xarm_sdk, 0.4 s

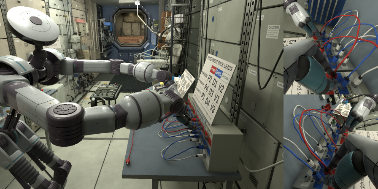R 962 -117 165, 65 1 -76, -1 100 0, 5, tips 22 39 153, 24 73 157, 9 56 78. L 961 124 166, 64 0 -76, 0 100 0, 4, tips 25 -42 153, 24 -76 155, 9 -56 79. Base. Camera 746 -1047 653, -5 95 -32, 100 5 -1
right.set_servo_cartesian([962.2, -116.9, 165.0, 179.7, 40.3, -179.9])
right.set_gripper_position(37)
right.move_thumb(22.2, 39.1, 153.4)
right.move_index(23.7, 73.1, 156.6)
right.move_middle(8.9, 56.1, 77.8)
left.set_servo_cartesian([960.7, 123.6, 165.5, 179.9, 40.1, -179.9])
left.set_gripper_position(27)
left.move_thumb(25.1, -41.8, 153.4)
left.move_index(23.5, -76.1, 155.1)
left.move_middle(9.0, -55.8, 78.7)
base.move(0.0, 0.0, 0.0)

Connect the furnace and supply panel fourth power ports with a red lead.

right.set_servo_cartesian([975.2, -115.0, 166.9, 180.1, 39.7, -179.6])
right.set_gripper_position(0)
right.move_thumb(24.3, 53.5, 149.4)
right.move_index(25.8, 57.9, 152.1)
right.move_middle(8.9, 56.1, 77.6)
left.set_servo_cartesian([971.7, 125.9, 166.1, 179.4, 41.0, -185.0])
left.set_gripper_position(0)
left.move_thumb(24.4, -54.8, 149.5)
left.move_index(25.5, -63.6, 151.3)
left.move_middle(8.9, -55.8, 78.9)
